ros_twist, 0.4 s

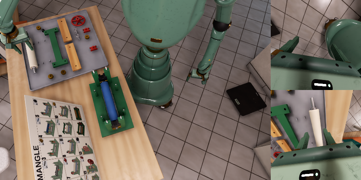R 298 -674 964, 1 -1 -100, 58 -81 2, 50. L 75 343 521, 1 0 -100, 0 -100 0, 110. Base. Camera 793 -5 1765, -41 -7 -91, -17 99 1

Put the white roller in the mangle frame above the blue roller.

right_twist: {linear: {x: -0.072, y: -0.050, z: -0.035}, angular: {x: 0.04, y: 0.01, z: -0.11}}
right_gripper: {position: 0.050}
left_twist: {linear: {x: 0.000, y: 0.000, z: 0.000}, angular: {x: 0.00, y: 0.00, z: 0.00}}
left_gripper: {position: 0.110}
cmd_vel: {linear: {x: 0.000, y: 0.000}, angular: {z: 0.000}}
